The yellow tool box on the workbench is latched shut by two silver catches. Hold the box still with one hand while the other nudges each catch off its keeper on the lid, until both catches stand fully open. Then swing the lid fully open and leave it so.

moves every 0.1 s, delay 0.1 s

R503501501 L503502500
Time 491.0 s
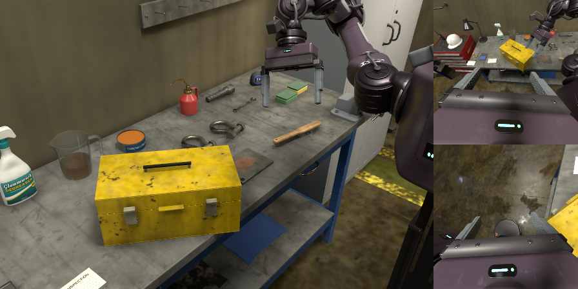C533 R547604454499580441414530541110e602582552 L580552393428555542561522576110e684562340

R502502502 L503502501
R502507502e479495494 L503508501e493510499
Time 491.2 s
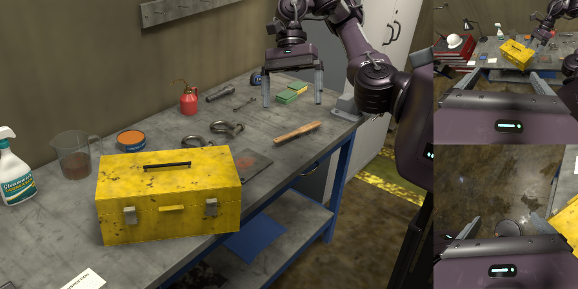C533 R547604454499581441414530541110e602582552 L580552393428555543562521576110e684562340

R503514502e479504494 L503515501e493518499
R503521502e479509494 L502521501e493523499
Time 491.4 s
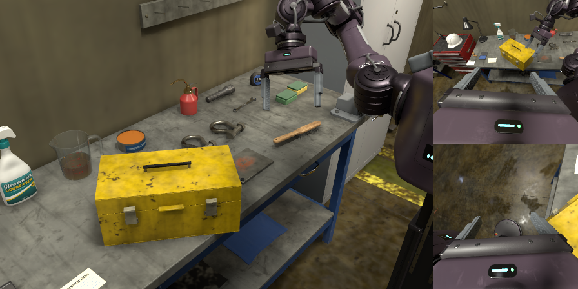C533 R547608454499581441414529541110e602585552 L580555393428555543562521576110e684566340

R502526502e479511495 L502526502e494526497
R502525502e479511495 L502526501e495526497
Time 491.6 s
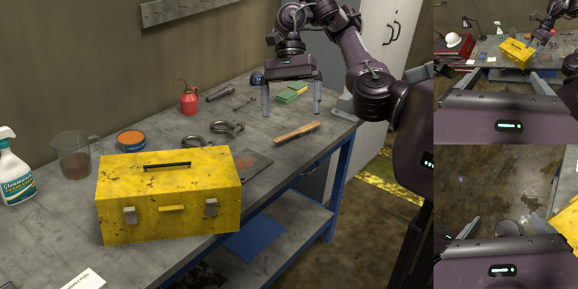C533 R547613454499581441414529541110e602591552 L580561393428555543562521576110e684571339

R503523502e479510495 L503523501e494525498
R503521502e479509494 L503520501e494523499
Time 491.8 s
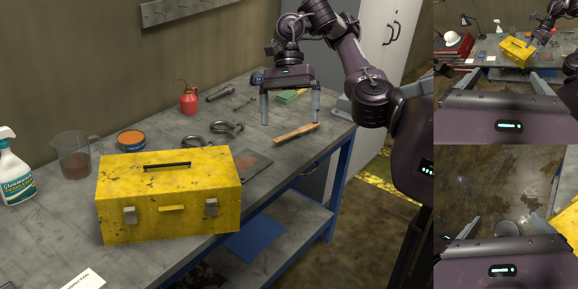C533 R547620454499581441414529541110e602595552 L580567393428555543562521576110e684576339

R502519502e479508494 L503519502e494522500
R502520502e479509494 L503521502e494523499
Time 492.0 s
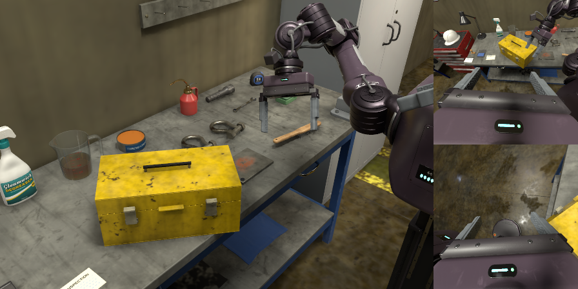C533 R547623454499581441414529541110e602600552 L580570393428555543562521576110e684580339

R503521502e479510495 L502522501e493524498
R503520501e479509495 L502520501e493523499
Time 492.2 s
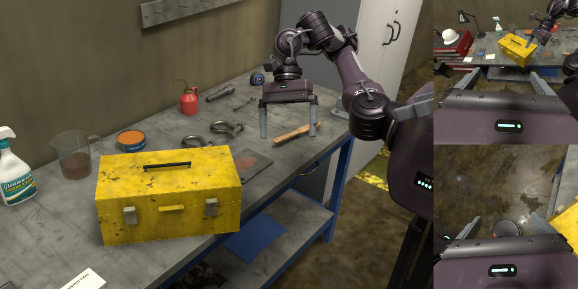C533 R547628455499581441414529541110e602605552 L580575393428555543562521576110e684585339

R502519501e480508494 L503519501e494522500
R502515502e480507493 L503516501e494520501
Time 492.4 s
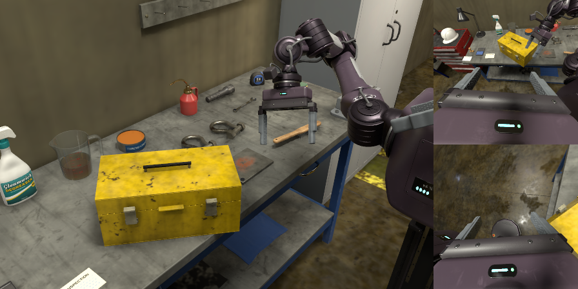C533 R547632454499581441414529541110e601609552 L580580393428555543562521576110e684589339

R503508502e480500494 L503509501e493513501
hold
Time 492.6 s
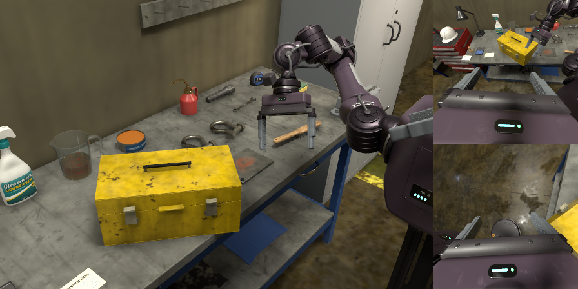C533 R547634454499581441414529541110e601612552 L580582393428555543562521576110e684592340

hold
hold
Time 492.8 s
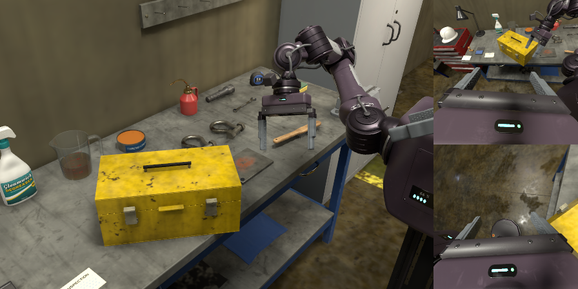C533 R547634454499581441414529541110e601612552 L580581393428555543562521576110e684592340

L502501500
hold
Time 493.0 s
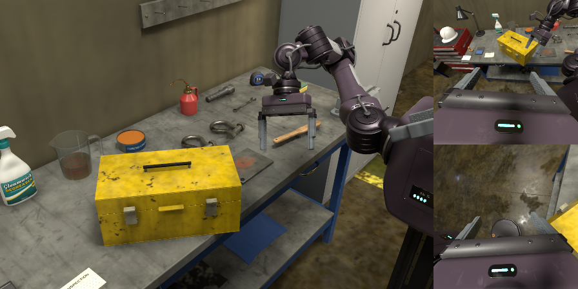C533 R547634454499581441414529541110e601612552 L580581393428555543562521576110e684592340

R499503502501501500460 L500506505501500501460
R495506503504504499460e472484492 L496514511502501501460
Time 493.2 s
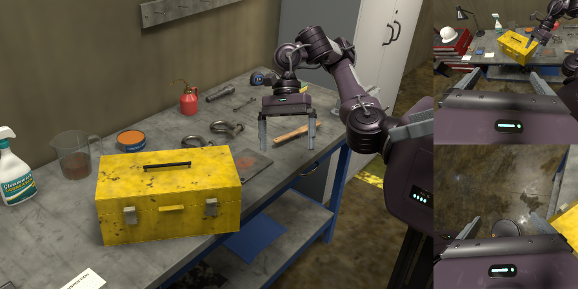C533 R547634454499581441414529542110e601611552 L580582394428555543562521576110e684593339

R490510504507506498460e467478488 L491523518504502502460
R485515504509509496500 L486533525506502502500
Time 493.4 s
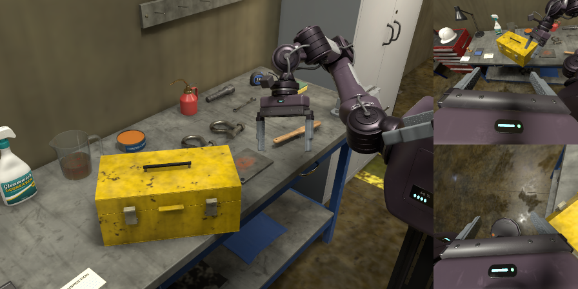C533 R544636455498584445417529547099e598609551 L577587398428553545562520576103e682596338

R482517504511511496460 L483539529507502503460
R482518505512511496460 L482540531507503503460
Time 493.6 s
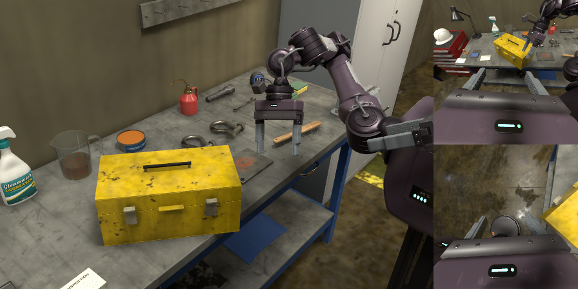C533 R540640456497588453422528556070e595604548 L573596404428549549563517576074e678601335

R482517505512511496460 L483540531507503503460
R482517506511511496460 L484540531507502503460
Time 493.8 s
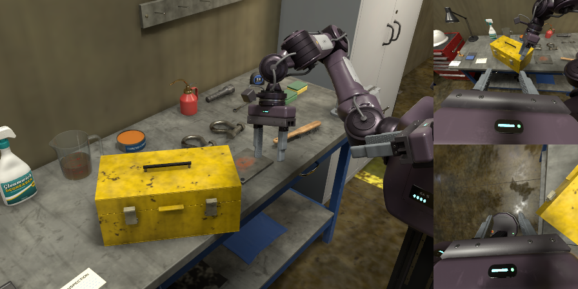C533 R535644456497592461428525565041e591598544 L568604410428545553564515575046e673607334

R483517506511511496460 L484540531507502504460
R483516506512512496500 L483539531507503504469
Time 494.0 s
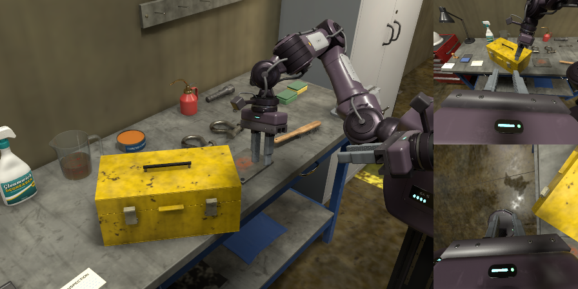C533 R531648457497595469435522573012e587593540 L564613417428540556565512575017e668613333

R482516505512512496500 L482539530507503503500
R482516505511511496500 L482540530506503503500
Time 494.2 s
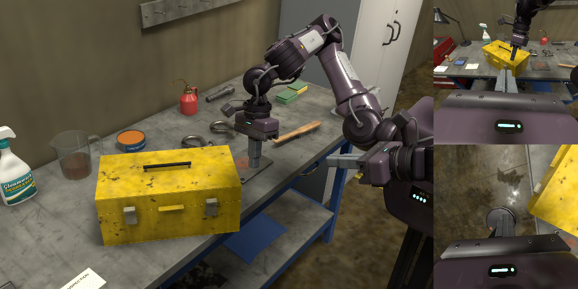C533 R526651458498598478443517580000e582588535 L560622424428536560567510574000e662619334

R483516505511511496500 L483540529506502503500
R483515506512511496500 L483540530507502503500
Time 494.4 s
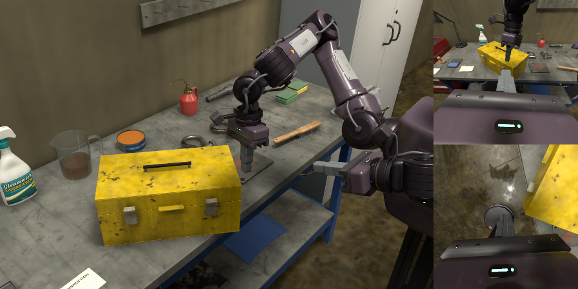C533 R522655459500599487450512586000e577584529 L556630430429531563568508573000e656626335

R483515506512511496500 L483540530507502503500e479538509
R484515505511511496500 L482540529507503503500
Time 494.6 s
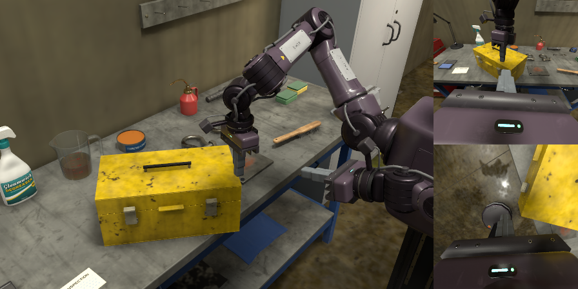C533 R517658460503600496458505591000e572580521 L552639437429526566569505572000e651634337

R484515505511512496500 L481539530507503504500
R483515505511512496500 L479538531507503504500
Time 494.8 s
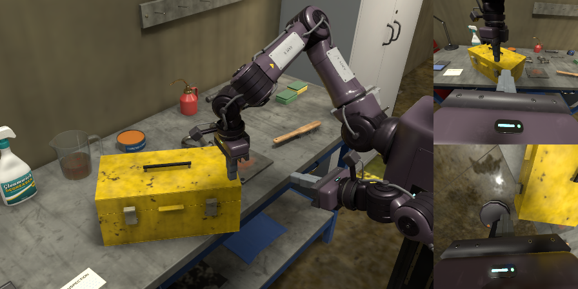C533 R512663461508599506469497595000e567578514 L546650446431520569571502570000e646642341

R484515505511511496500 L477536533506502503500
R484514506511511496500 L475533534504501502500
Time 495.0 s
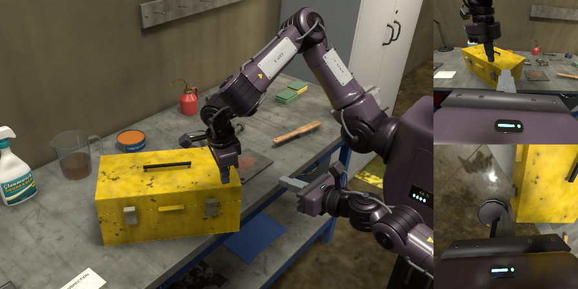C533 R509665462511599512475491596000e562577505 L542655451431516571572501570000e641649346

R487512505510510497500 L472527535502500502500
R491509504507507498500 L469519535501500501500
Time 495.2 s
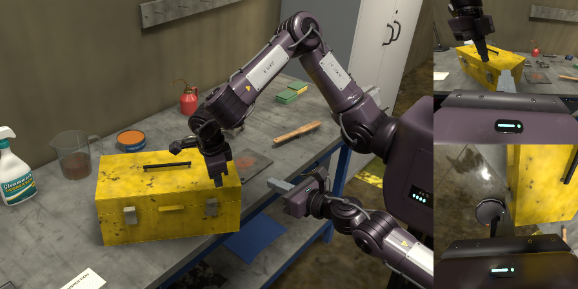C533 R505668462516597519482484597000e558577497 L535661459431514571572500569000e635654354

R496505503504504499500 L472513532
L479509525
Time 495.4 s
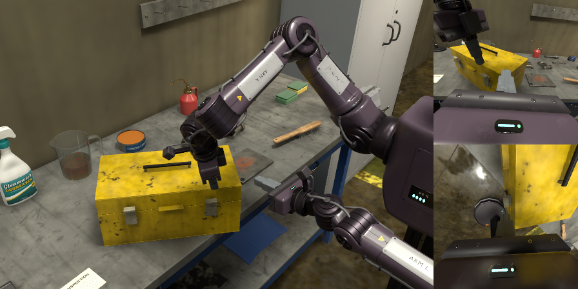C533 R503670463518596521485481597000e556578493 L528664466432514572572499569000e629655362

L488505515
L496501504
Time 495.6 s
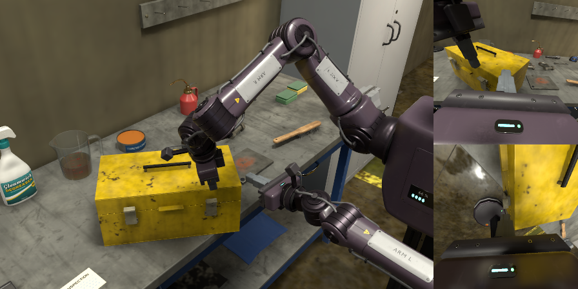C533 R503670463518596521485481597000e556578493 L525666470432514572572500569000e626655366

L500500499
hold
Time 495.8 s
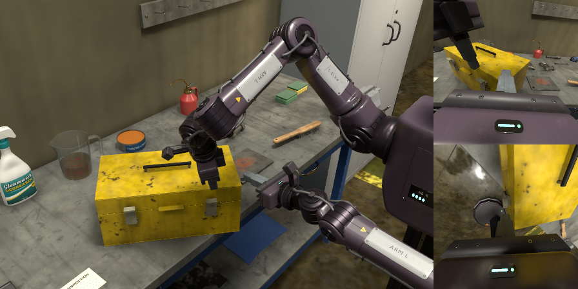C533 R504669463517596521485481597000e556578493 L525666470431514571572500569000e626655366

hold
hold
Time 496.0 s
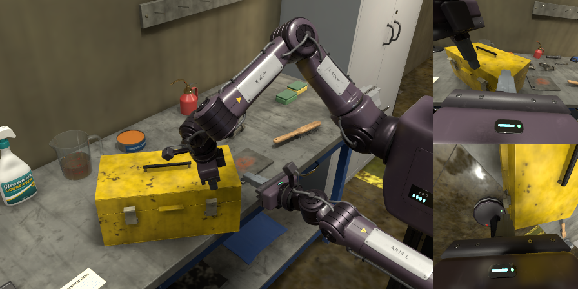C533 R503669462517596521485481597000e556578492 L525666470431514571572500569000e626655366

hold
L503501501
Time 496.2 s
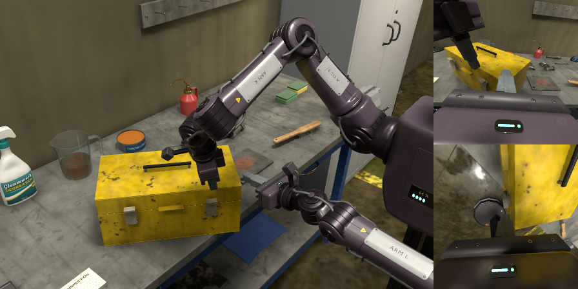C533 R503670463517596521485481597000e556578493 L525666470431514571572500569000e626655366

hold
hold
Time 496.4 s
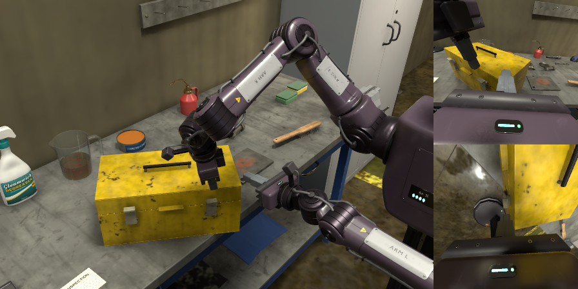C533 R503669463517596521485481597000e556578493 L525666470431514571572500569000e626655366

L502500501
hold
R503501502 L501501502
R502506504 L496506507
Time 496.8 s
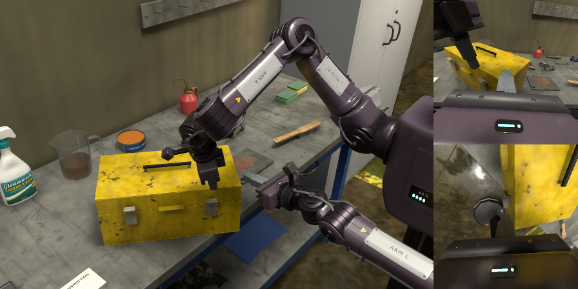C533 R503670463517596521485481597000e556578493 L525666470431514571572500569000e626655367

R502512507 L491511513
R502517509501501500500 L490514515
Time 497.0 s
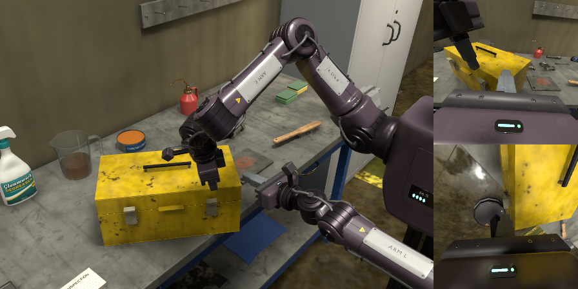C533 R503671463517596521485481597000e555579494 L523667472431514571572500569000e624656370

R502520509 L491516513
R502518507 L495516508
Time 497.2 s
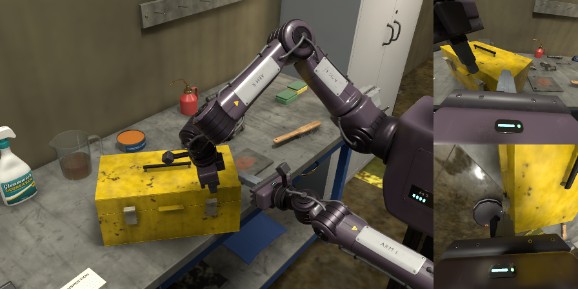C533 R503676465518596522485480597000e554581494 L520671475432514572572500569000e623657374

R502515505 L499514503
R503512504 L502508500
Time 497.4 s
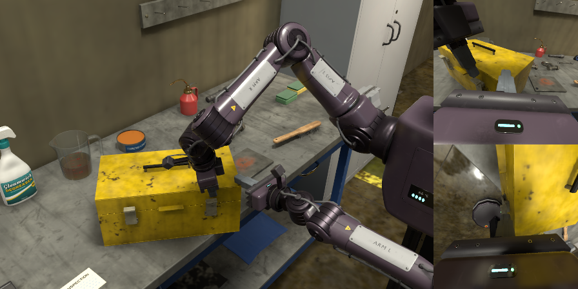C533 R503680466518596522485480597000e552582495 L519674477432514572572500569000e623659375

R503511503 L502505500499500500500
R502507500
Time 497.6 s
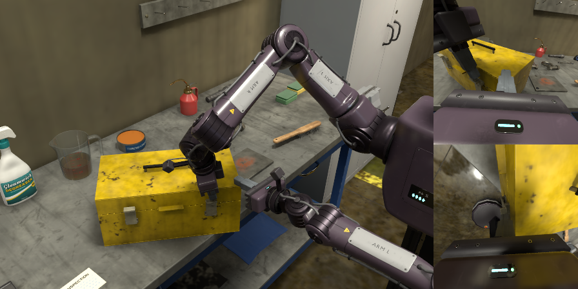C533 R503682466518596522485480597000e551583496 L519674477431513572572500569000e623659376

R502505497
R503507494
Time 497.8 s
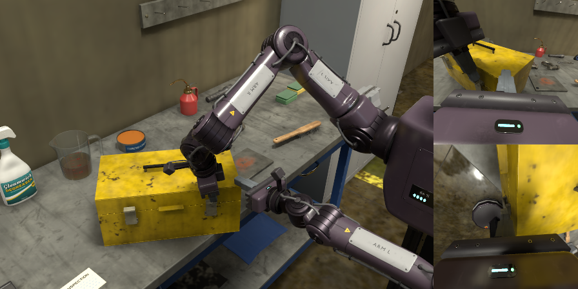C533 R503683465517596522486480597000e551584495 L519674477431513572572500569000e623659376

R503508491
R503510490 L501505499
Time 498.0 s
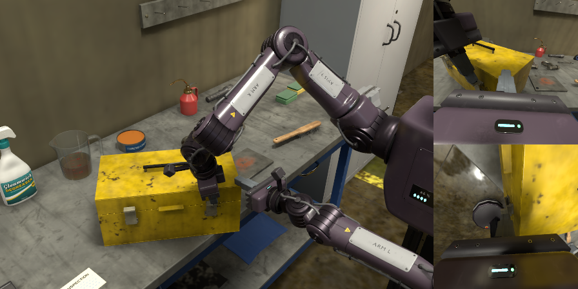C533 R504684463517596522486480597000e550584494 L519674477431513572572500569000e623659376

R503512489
R503514491
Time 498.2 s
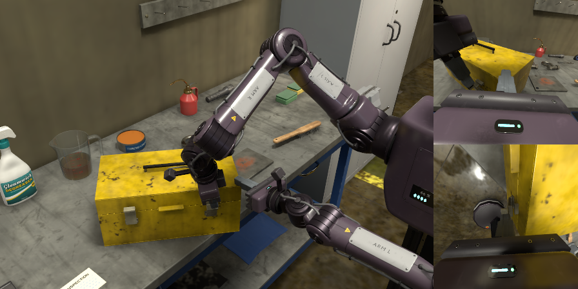C533 R504685460517596522485480597000e549585492 L519674477431513572572500569000e623659376

R503515492
R502516495e485517477
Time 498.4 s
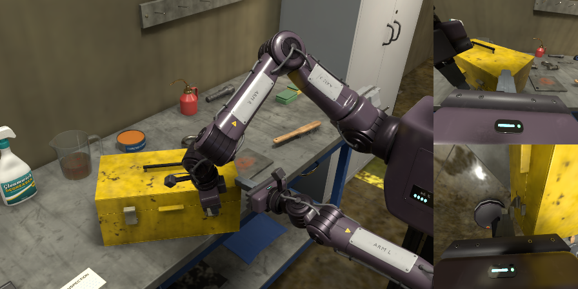C533 R505688457518596522485481597000e548586490 L519674477431513572572500569000e623659376

R502516496e484520480
R502517499e486518479
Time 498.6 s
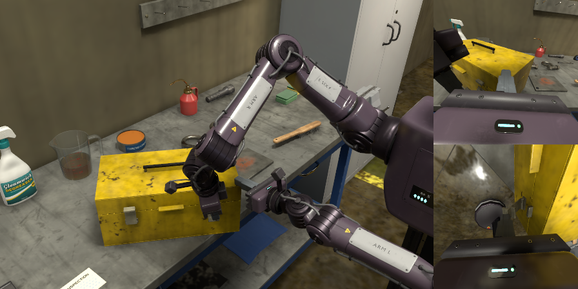C533 R505692454517596522485481597000e545590490 L519674477431512572572500569000e623659376

R503517500
R503514500
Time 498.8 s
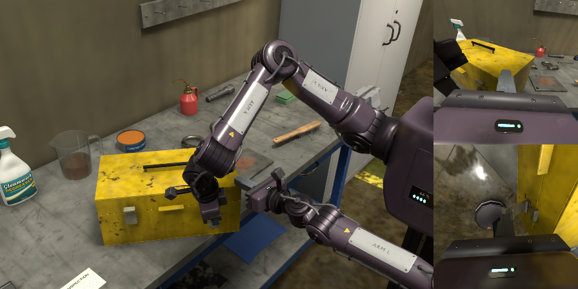C533 R505695454518596522485480597000e544592490 L519674477432513572572500569000e622659376

R503511500
R502508501 L502505499
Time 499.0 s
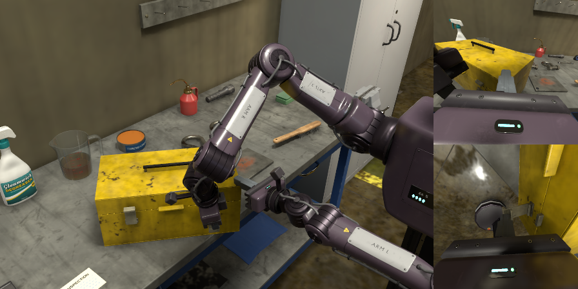C533 R505698454518596522485480597000e543593489 L519674477431513572572500569000e623659376

hold
R500494500
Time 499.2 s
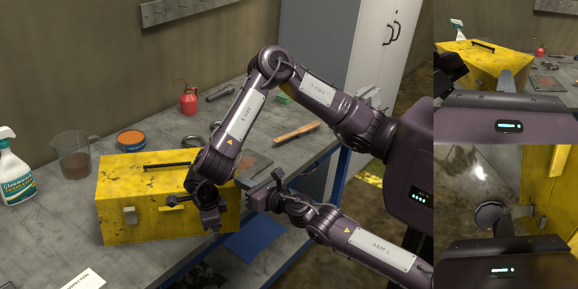C533 R505699454517596522486480597000e543593489 L519674477431513572572500569000e623659376

R497482498500501500500
R491473498500502503500
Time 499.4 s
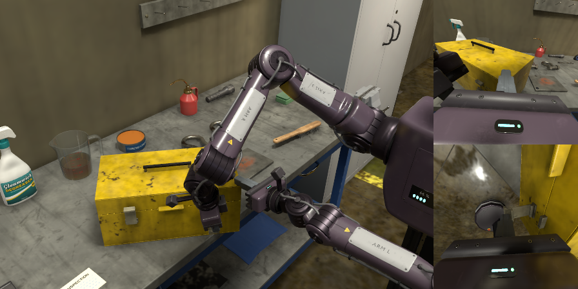C533 R504697453518596522486480597000e544592488 L519674477431513572572500569000e623659376

R486471499499502506500 L502505499
R480478501499504511500
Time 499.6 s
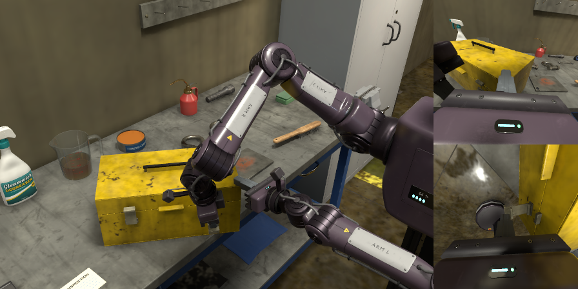C533 R502691452515596522487480597000e546589489 L519674477431512572572500569000e623659376

R476487502500506515500
R473493503500507517500
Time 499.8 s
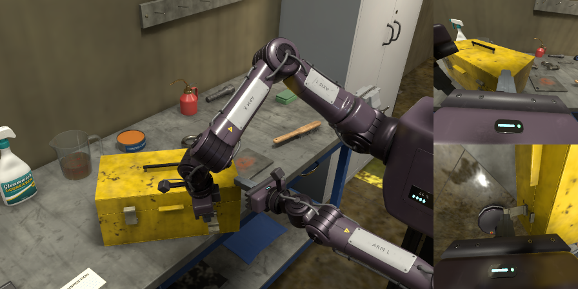C533 R496687452506598520493480598000e547588490 L519674477431513572572500569000e623659376

R470494503500506517500
R470494503500506517500e490511485
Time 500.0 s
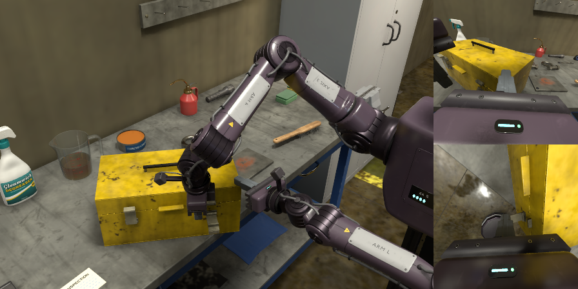C533 R490686452495598520500480598000e547588491 L519674477431513572572500569000e623659376

R470493503500507518500e488513486 L502505499
R470493505500507518500
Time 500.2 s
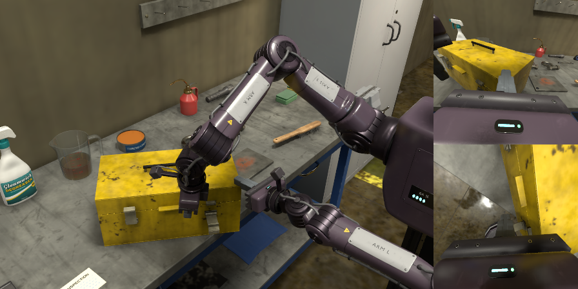C533 R483684452484596521507480598000e546590493 L519674477431513572572500569000e623659376

R470493505500507518500
R471493504500507517500
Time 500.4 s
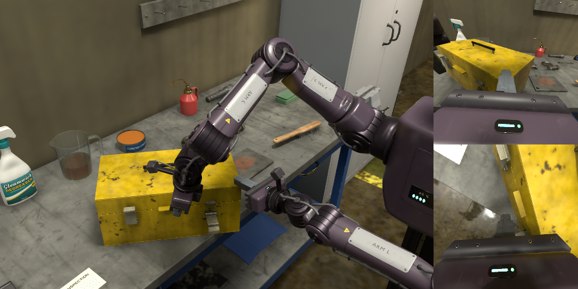C533 R475683453472593522515482597000e545590493 L519674477431513572572500569000e623659376

R471492503500506517500e490511478
R471492504500506518500e487516480
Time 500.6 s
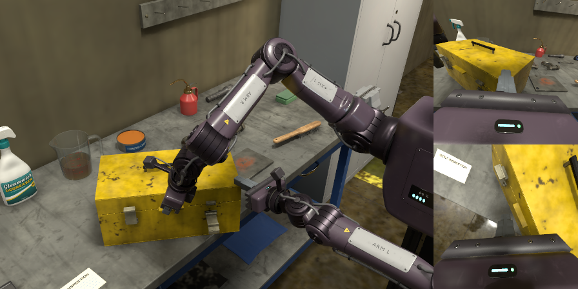C533 R468681453461589524522484596000e545591492 L519674477431513572572500569000e623659376

R471492505499506518500e488514477
R471492505500506517500e487515475
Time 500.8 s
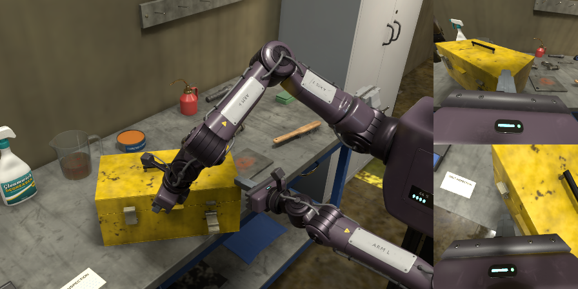C533 R461680453451583525528488595000e543593492 L519674477431513572572500569000e623659376

R472491505500507517500e487516473
R475494506500507517500
